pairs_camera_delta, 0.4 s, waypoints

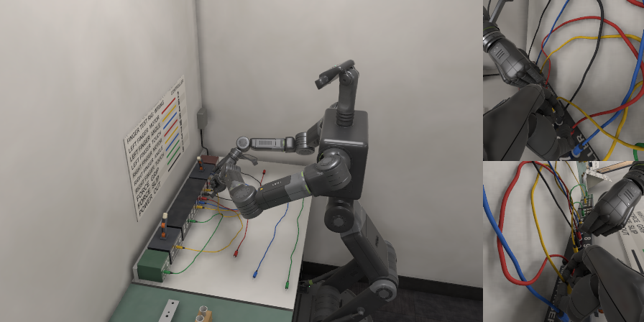R -120 98 2256, -60 64 48, -22 45 -87, 0, tips 18 36 107, 19 54 108, 6 44 74, -10 41 66, -21 39 60. L -135 160 2106, -63 68 36, -22 29 -93, 7, tips 18 -31 107, 18 -63 108, 6 -43 74, -10 -40 66, -22 -39 59. Base. Camera 1296, -1 -85 -53

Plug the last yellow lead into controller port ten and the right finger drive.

R: position x=-5 y=-3 z=+0 thumb thumb_x=+1 thumb_y=+8 thumb_z=-5 index index_x=+2 index_y=-9 index_z=-5 middle middle_x=+0 middle_y=+0 middle_z=-3 ring ring_x=+0 ring_y=+0 ring_z=-2 little little_x=+1 little_y=+0 little_z=-2 | L: position x=+0 y=+0 z=+0 grip=-1 thumb thumb_x=+0 thumb_y=+0 thumb_z=+1 index index_x=+0 index_y=+0 index_z=+0 middle middle_x=+0 middle_y=+0 middle_z=+0 ring ring_x=+0 ring_y=+0 ring_z=+0 little little_x=+0 little_y=+0 little_z=+0 | base forward=+0 left=+0 turn_left=+0.0
